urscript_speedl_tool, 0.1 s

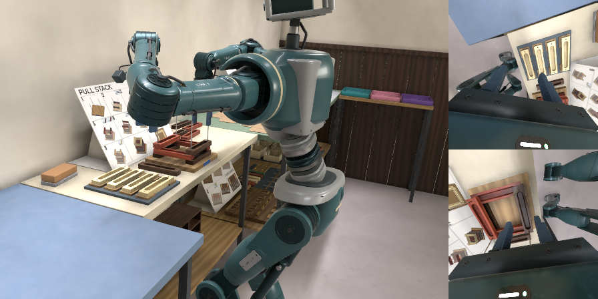R -61 334 1376, -1 100 1, 92 1 -40, 45. L -193 268 1027, 0 100 0, -61 0 79, 66. Base. Camera 493, 2 30 95, 100 -6 0

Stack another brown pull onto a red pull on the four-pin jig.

speedl(in_tool([0.181, -0.009, -0.084, 0.01, -0.01, 0.14]), a=5) # right
rq_move(151) # right
speedl(in_tool([0.000, 0.000, 0.000, 0.00, 0.00, 0.00]), a=5) # left
rq_move(102) # left
set_base([0.000, 0.000, 0.00])
